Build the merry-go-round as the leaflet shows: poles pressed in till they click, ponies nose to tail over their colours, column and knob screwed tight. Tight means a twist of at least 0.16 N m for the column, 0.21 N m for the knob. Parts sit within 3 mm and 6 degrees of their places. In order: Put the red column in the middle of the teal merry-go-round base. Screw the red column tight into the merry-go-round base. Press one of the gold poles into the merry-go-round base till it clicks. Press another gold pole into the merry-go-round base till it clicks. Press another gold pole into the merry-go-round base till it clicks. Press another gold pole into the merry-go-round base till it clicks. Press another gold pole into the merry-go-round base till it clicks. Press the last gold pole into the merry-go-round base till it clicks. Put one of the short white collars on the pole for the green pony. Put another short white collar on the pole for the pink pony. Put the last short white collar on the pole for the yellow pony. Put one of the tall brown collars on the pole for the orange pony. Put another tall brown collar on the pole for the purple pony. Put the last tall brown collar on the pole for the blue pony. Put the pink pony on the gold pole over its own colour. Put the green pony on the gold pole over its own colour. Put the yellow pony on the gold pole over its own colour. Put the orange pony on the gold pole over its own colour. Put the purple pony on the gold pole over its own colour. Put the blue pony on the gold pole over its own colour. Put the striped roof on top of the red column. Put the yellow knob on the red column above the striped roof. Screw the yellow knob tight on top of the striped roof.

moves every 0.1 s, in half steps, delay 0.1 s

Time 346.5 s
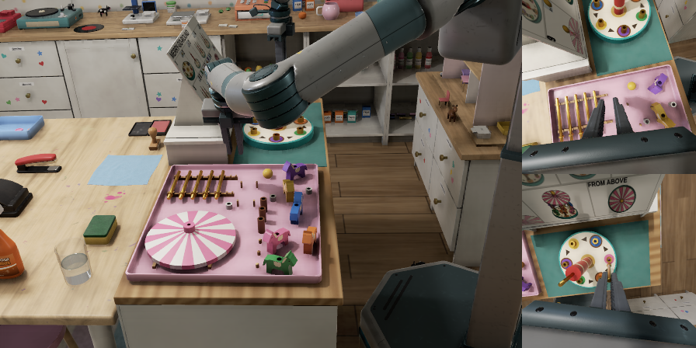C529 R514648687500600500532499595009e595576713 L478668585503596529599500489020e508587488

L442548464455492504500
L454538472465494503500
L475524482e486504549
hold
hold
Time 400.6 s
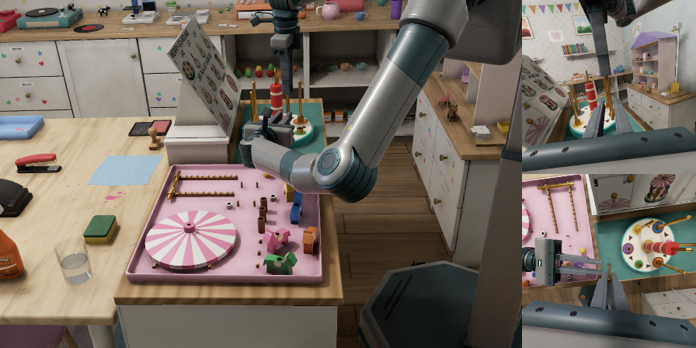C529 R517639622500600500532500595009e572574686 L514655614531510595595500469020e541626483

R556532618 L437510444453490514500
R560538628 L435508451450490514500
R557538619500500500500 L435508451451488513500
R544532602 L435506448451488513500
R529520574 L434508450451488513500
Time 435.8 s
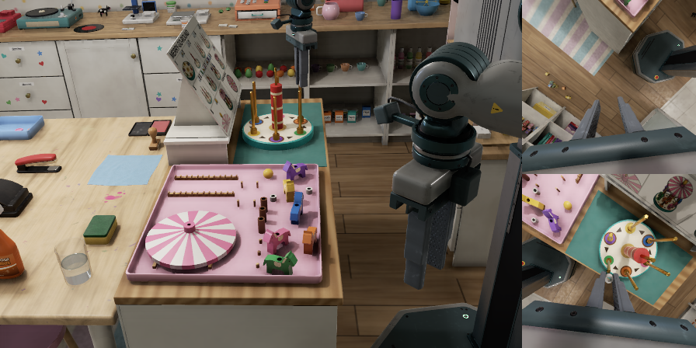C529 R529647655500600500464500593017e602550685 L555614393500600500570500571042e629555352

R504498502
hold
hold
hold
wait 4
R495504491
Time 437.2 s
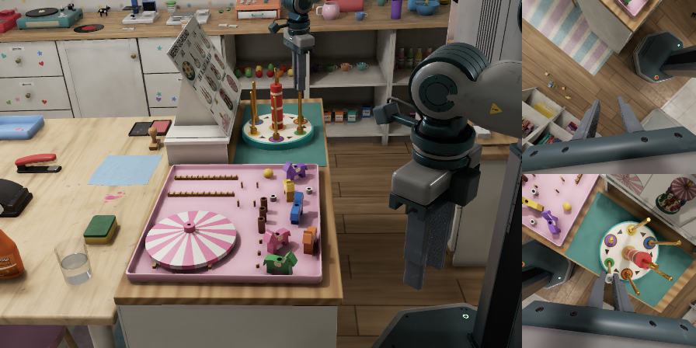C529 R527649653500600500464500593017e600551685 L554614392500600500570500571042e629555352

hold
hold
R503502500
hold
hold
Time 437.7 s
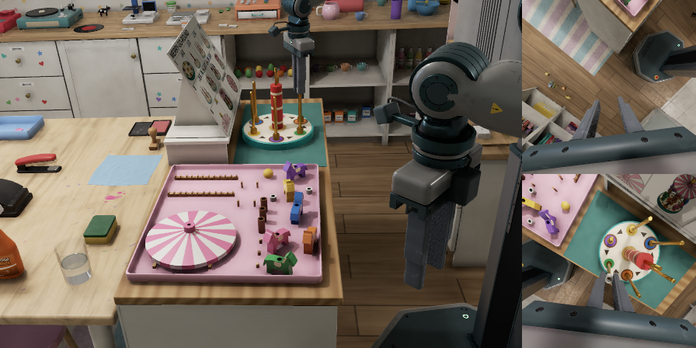C529 R527652653500600500464500593017e599552685 L555614393500600500570500571042e629555352

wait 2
R503522500
R503546500
R503572500
R501588499
R501600499
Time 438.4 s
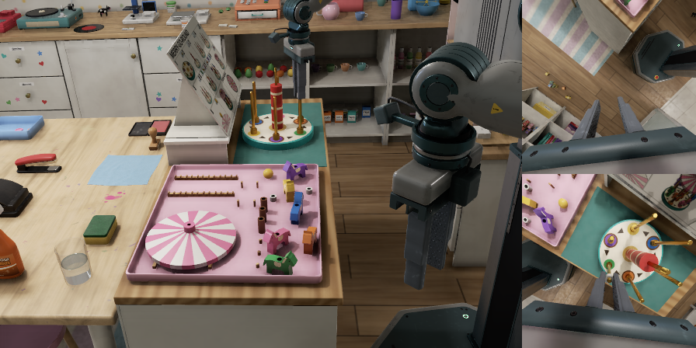C529 R527656653500600500464500593017e597553684 L555614392500600500570500571042e629555352

R500602497
R501590499
R501572499e466524490
R501554499
R501538499
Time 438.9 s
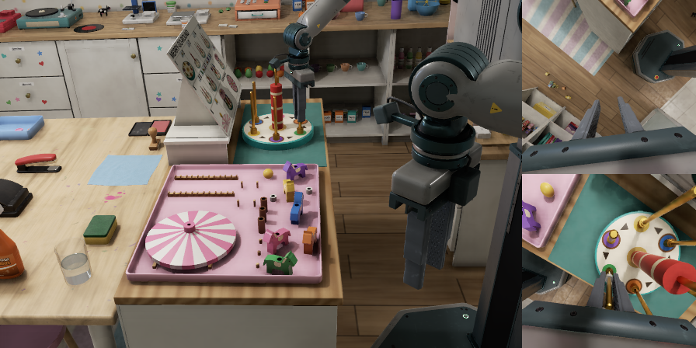C529 R527676653501600500464500593017e590560682 L554614393500600500570500571042e629555352

R501522499
hold
hold
hold
hold
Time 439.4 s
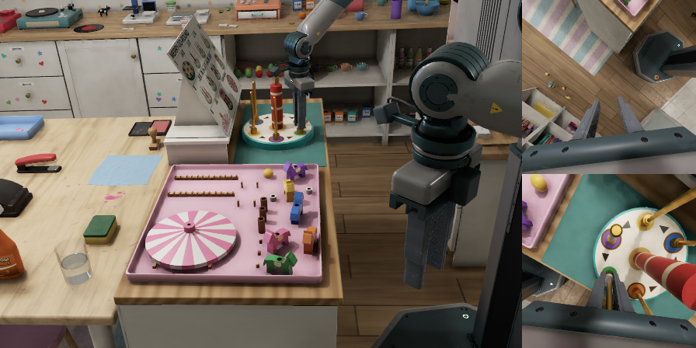C529 R527682653500600500464500593017e587562682 L555614393500600500570500571042e629555352

R501500499500500500515
hold
hold
hold
R503484500
R503458500
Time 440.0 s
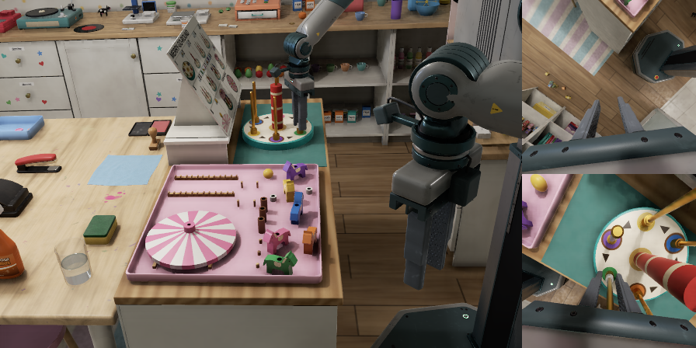C529 R527682653500600500464500593032e587562681 L555614392500600500570500571042e629555352

R500424500
R499394501
R497370500
R503358497
R501364477500500500503
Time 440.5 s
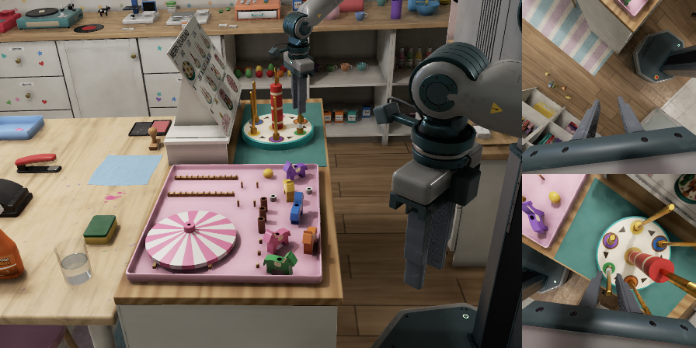C529 R526667653500600500464500593032e593556683 L555614393500600500570500571042e629555352

R493388449
R481420416499500499495
R472452389
R469478370
R468496360500500500500
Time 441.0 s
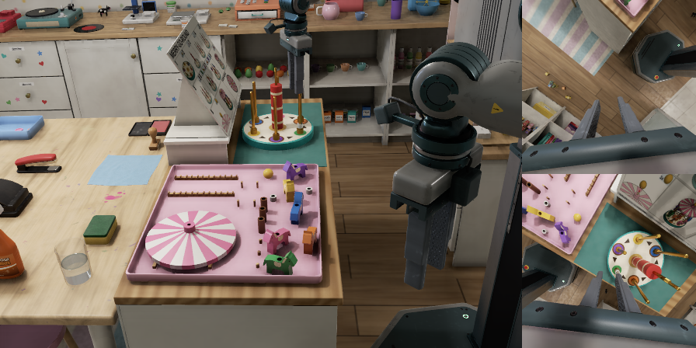C529 R524647642500600500464500593030e594554684 L555614392500600500570500571042e629555352

R469510362e391540463
R472522362e387540455
R472532365
R472540365
R472546365
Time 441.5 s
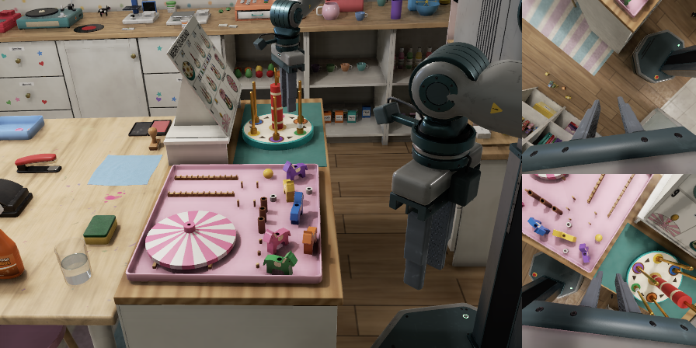C529 R516650612500600501464499593030e572562676 L555614392500600500570500571042e629555352

R473548363
R472546365
R470544363e394552405
R467542363
R466540365
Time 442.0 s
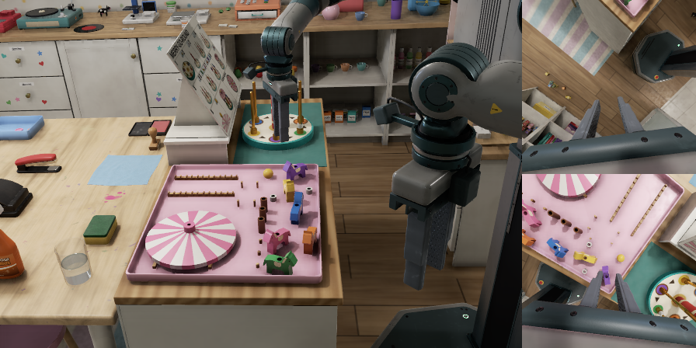C529 R510659584500600500464500593030e550574660 L555614392500600500570500571042e629555352

R468550379
R473570402499502501500
R482582432
R494582462
R502564484
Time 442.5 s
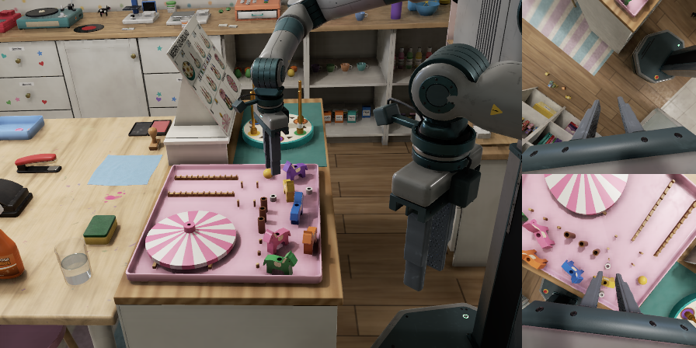C529 R504670564501600501465500594030e535585641 L554614392500600500570500571042e629555352

R503538497
hold
hold
R501500501
hold
hold
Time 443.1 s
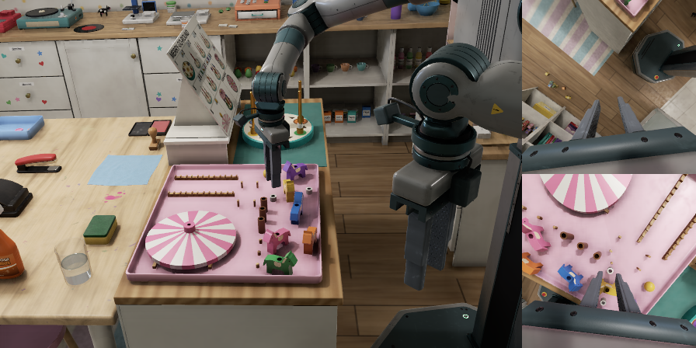C529 R504679562500600500465500594030e535589638 L555614392500600500570500571042e629555352

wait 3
R500518506
R498540510
R497554511
R496558507e500522486
R496554504
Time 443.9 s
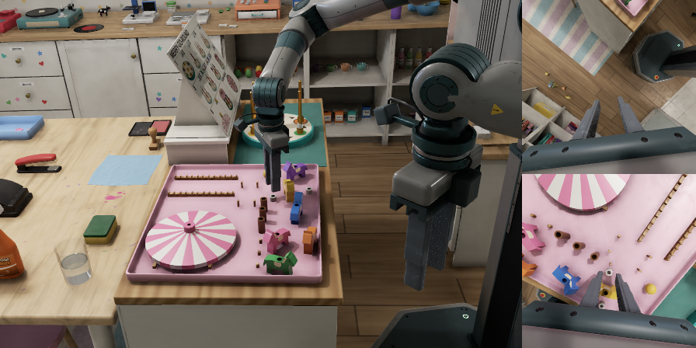C529 R504684563500600500465500594030e536592638 L555614392500600500570500571042e629555352

R496550501
R499534501
hold
hold
hold
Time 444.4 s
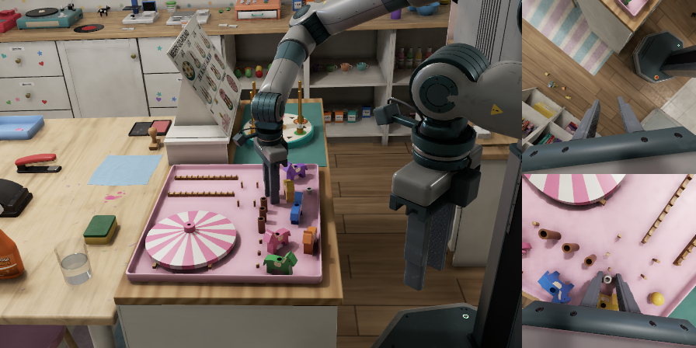C529 R503693563500600500465500594030e536595635 L554614392500600500570500571042e629555352

R501500501500500500470
hold
hold
hold
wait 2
R503472503
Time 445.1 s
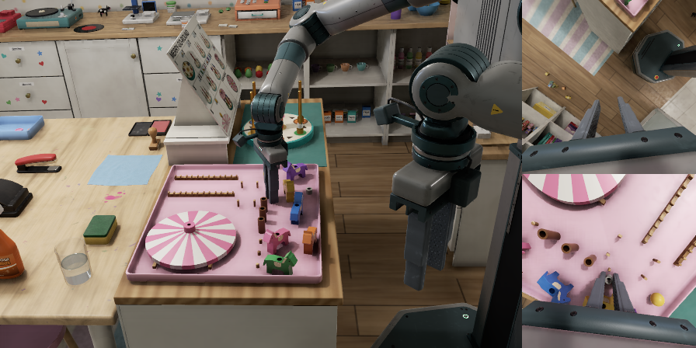C529 R503693563500600500465500594017e536595635 L555614392500600500570500571042e629555352

R503442506
R501402510
R501378516
R503372535
R507380560
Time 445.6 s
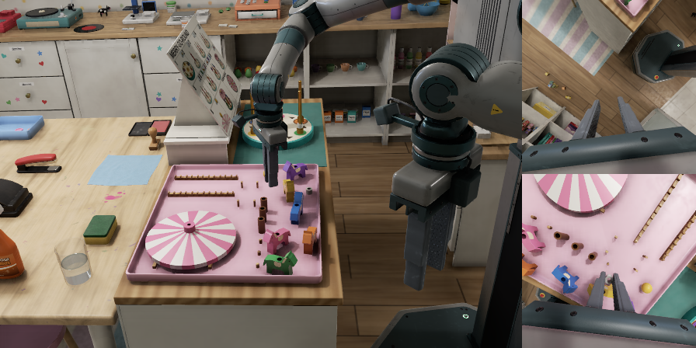C529 R503678564499600500465500594017e536589639 L555614392500600500570500571042e629555352

R510402592e539426579
R512420615
R516434631
R517442635
R516440636
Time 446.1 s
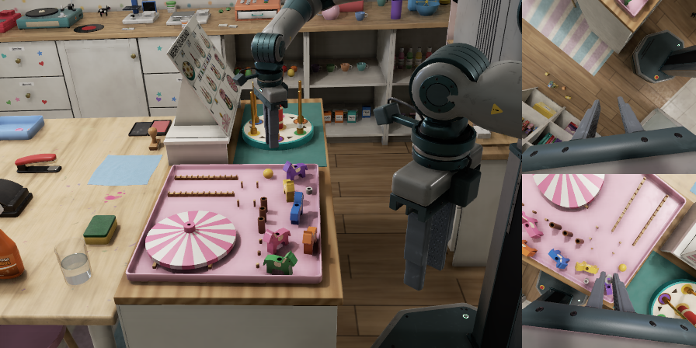C529 R505660584500600500465500594017e544575655 L555614392500600500570500571042e629555352

R514438635
R513436633
R511438632501498499500
R511438632
R511438632
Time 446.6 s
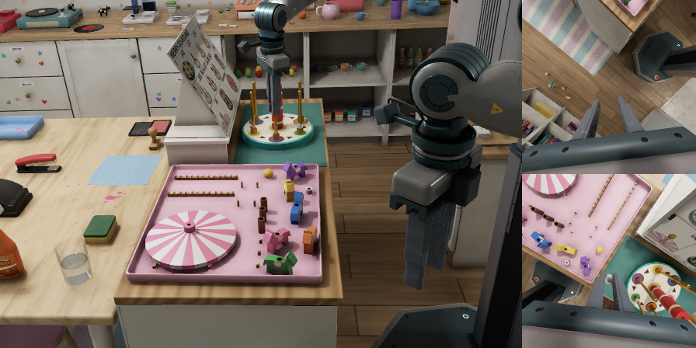C529 R507647611500600500465500594017e563565671 L555614392500600500570500571042e629555352

R513442633
R514446632
R514448632
R513448631
R510450633
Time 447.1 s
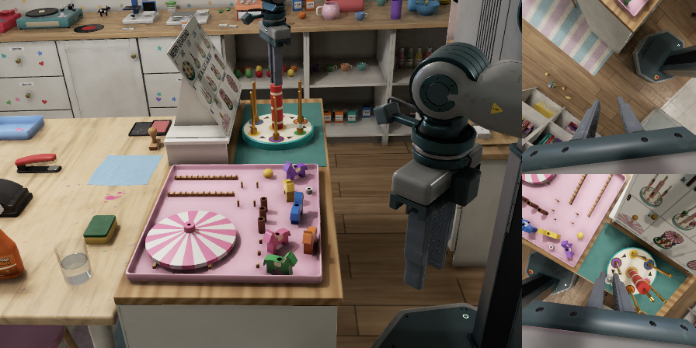C529 R509636638500600500464500593017e580557680 L555614392500600500570500571042e629555352

R510456636
R510468642
R511480646
R511496646501500501500
R510512642
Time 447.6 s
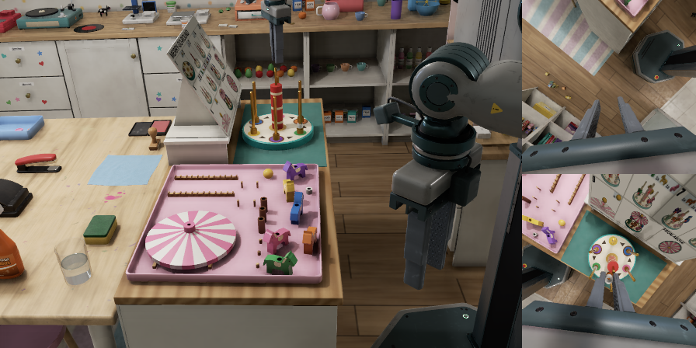C529 R511629666501600500464501593017e592552683 L555614392500600500570500571042e629555352

R509546621
R510578595
R506588565
R503580541
R504552521
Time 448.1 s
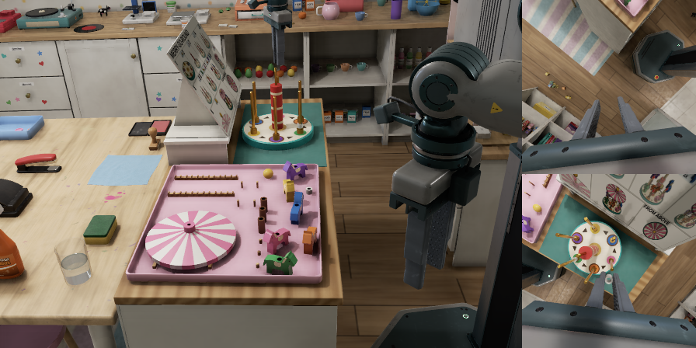C529 R512641687500600500464501593017e595552684 L554614393500600500570500571042e629555352

R503526509
hold
hold
hold
hold
hold
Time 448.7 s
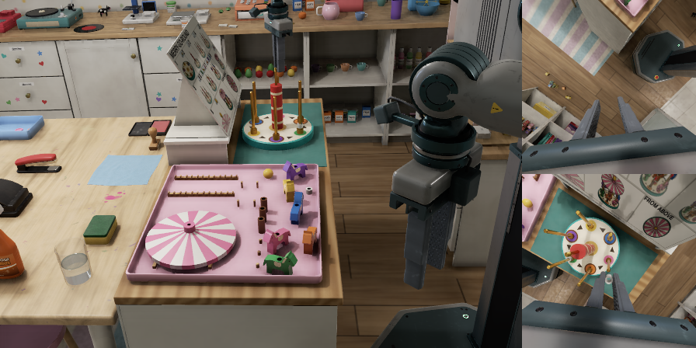C529 R512646689500600500464500593017e593554684 L555614393500600500570500571042e629555352

hold
R501498499
R500498497
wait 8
R496506496
R490516490
R490522490
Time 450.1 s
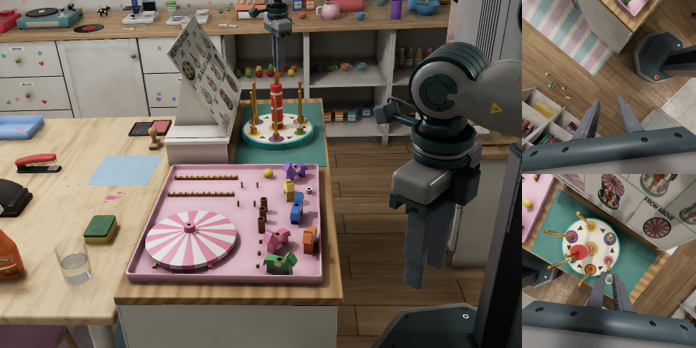C529 R512646689500600500464500593017e593554684 L555614393500600500570500571042e629555352

R493522493
R499520499
R503518500
R503512500
hold
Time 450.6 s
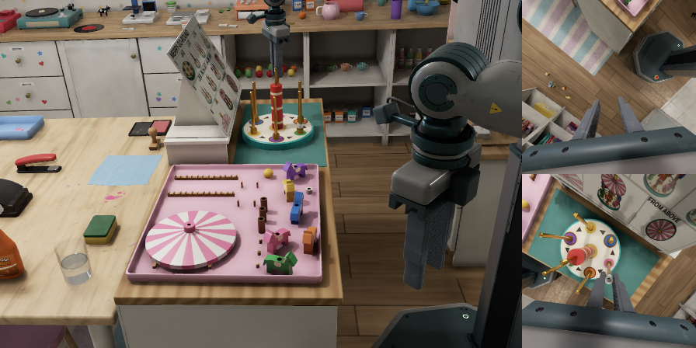C529 R510651688500600500464500593017e590555683 L554614393500600500570500571042e629555352

R503504500
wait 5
R504498502
hold
hold
R503520497
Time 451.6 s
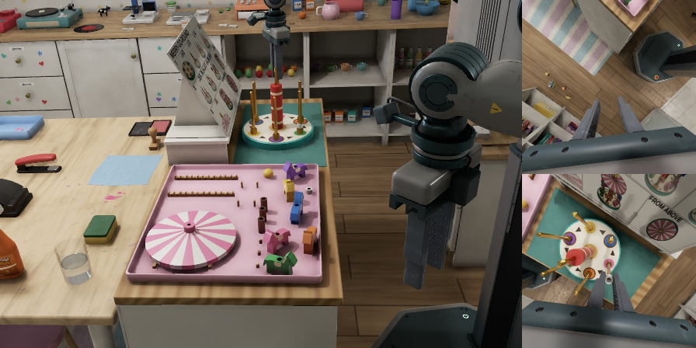C529 R510652688500600500464500593017e590556683 L554614393500600500570500571042e629555352

R502544496
R502572496
R504590499
R504598499
R506600500
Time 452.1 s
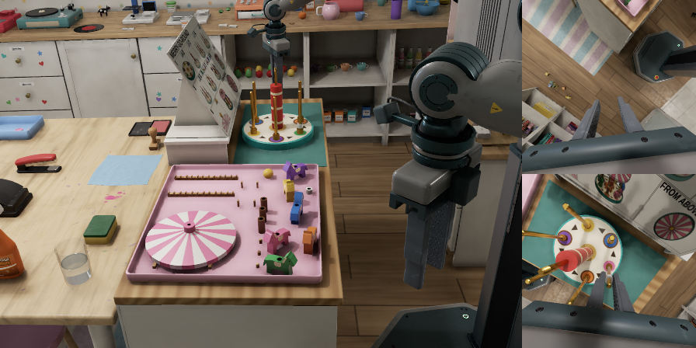C529 R510664688500600500464500593017e587559682 L554614393500600500570500571042e629555352

R506588500
R504572502
R503554500
R503540500
R504524499
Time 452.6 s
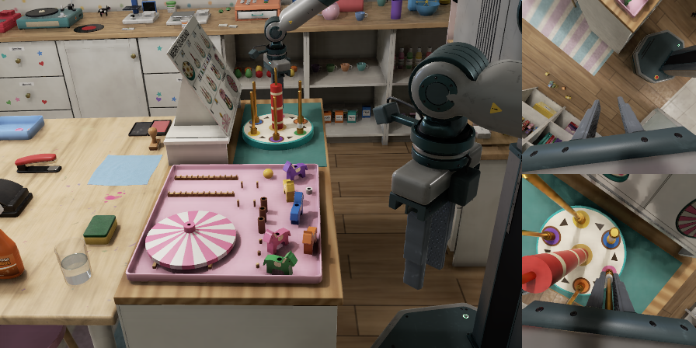C529 R510680688500600500464500593017e582566679 L554614393500600500570500571042e629555352

hold
hold
hold
hold
R503500500500500500515
hold
